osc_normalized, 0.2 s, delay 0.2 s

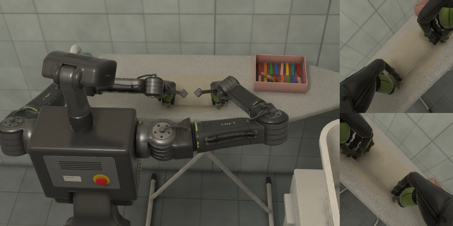R 463 -370 896, 6 2 -100, 98 21 6, 0, tips 9 35 125, 21 51 125, 4 51 127, -13 47 122, -27 49 109. L 461 -194 895, 6 -1 -100, -97 22 -6, 13, tips 9 -38 124, 21 -49 125, 4 -81 125, -12 -49 122, -28 -49 109. Camera -913 -367 2268, 69 9 -72, 8 -100 -5

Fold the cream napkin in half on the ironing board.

[0.000, 0.000, 0.003, -0.004, -0.009, 0.001, 1.00, 0.004, 0.029, -0.014, -0.004, -0.015, -0.007, 0.003, -0.006, -0.004, 0.000, 0.000, 0.000, 0.000, 0.000, 0.000, -0.001, 0.002, 0.001, 0.000, 0.000, 0.000, 1.00, 0.000, -0.017, 0.001, 0.001, -0.007, 0.003, 0.000, 0.000, 0.000, 0.000, -0.025, 0.000, -0.003, -0.011, 0.000]
